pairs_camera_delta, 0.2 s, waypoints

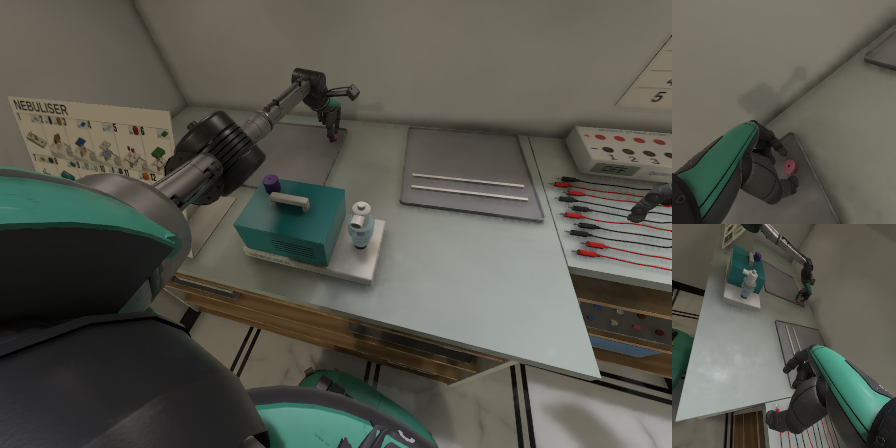R 421 9 308, 7 63 78, -63 -58 52, 40, tips 15 8 124, 15 84 125, 7 43 74, -10 41 66, -21 39 60. L -7 -285 793, 7 62 78, -28 76 -58, 19, tips 15 -23 124, 15 -71 125, 6 -43 73, -10 -40 65, -21 -39 59. Base. Head 31 46. Camera 1292, -6 -62 -78

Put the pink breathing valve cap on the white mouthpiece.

R: position x=+0 y=+0 z=+0 grip=+1 thumb thumb_x=+0 thumb_y=+0 thumb_z=+0 index index_x=+0 index_y=+1 index_z=+0 middle middle_x=+0 middle_y=+0 middle_z=+0 ring ring_x=+0 ring_y=+0 ring_z=+0 little little_x=+0 little_y=+0 little_z=+0 | L: position x=+0 y=+3 z=+4 rotation rx=+0.0 ry=-0.1 rz=+0.0 grip=+1 thumb thumb_x=+0 thumb_y=+1 thumb_z=+0 index index_x=+0 index_y=-1 index_z=+0 middle middle_x=+0 middle_y=+0 middle_z=+1 ring ring_x=+0 ring_y=+0 ring_z=+1 little little_x=+0 little_y=+0 little_z=+1 | head pan=-0.2 tilt=+0.0
